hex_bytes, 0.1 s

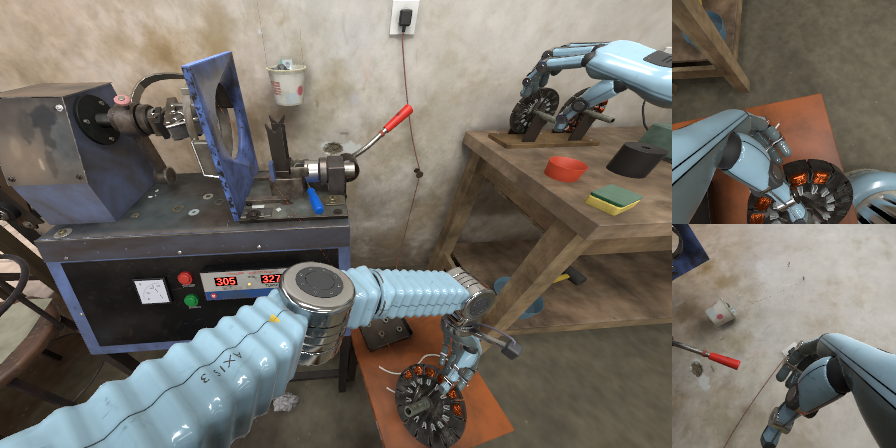R 389 115 472, -4 80 59, -50 -53 68, 70, tips 16 46 128, 25 132 128, 7 133 127, -11 133 122, -27 136 106. L 250 597 168, -49 64 -59, -62 -73 -29, 70, tips 16 -46 129, 25 -134 127, 7 -132 127, -11 -132 123, -27 -133 107. Camera 1226, 0 65 76, 100 0 0

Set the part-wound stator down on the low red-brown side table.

8007FF80080080080059A80080080080080080080080080080080080080080080083986F7458008008005AB8008008007FD8147FB800800800800800800800800800
